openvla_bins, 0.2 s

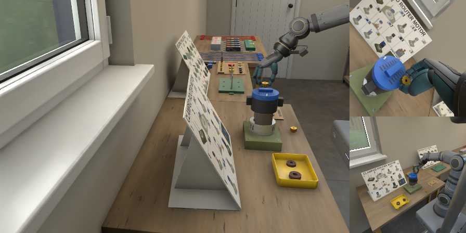R 324 -118 1172, 2 92 40, -100 5 -5, 17, tips 12 24 104, 18 55 106, 3 54 105. Base. Camera 575, -1 -91 -40

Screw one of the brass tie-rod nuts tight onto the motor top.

127 128 128 129 187 154 7 128 128 128 128 128 128 128 128 128 128 128 128
